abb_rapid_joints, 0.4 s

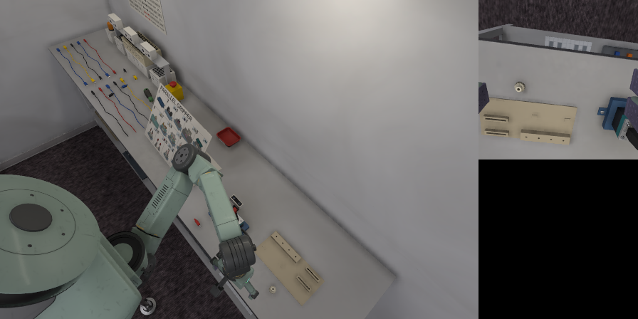R joints -16 111 58 125 54 101 62, 410 -256 224, 0 0 -100, 0 100 0, 120. Torso joints 612. Base. Camera 257 -377 1094, 46 38 -81, 67 -74 3
MoveAbsJ [-16.4,111.3,58.1,124.7,53.8,101.4,61.8], vmax, fine, tool0;
g_MoveTo 119.9;
Set_torso [612.0];
Set_base [0.0,0.0,0.0];

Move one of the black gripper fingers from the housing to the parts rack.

MoveAbsJ [-16.2,111.4,58.2,124.6,53.8,101.4,61.7], vmax, fine, tool0;
Set_base [21.5,36.7,0.0];
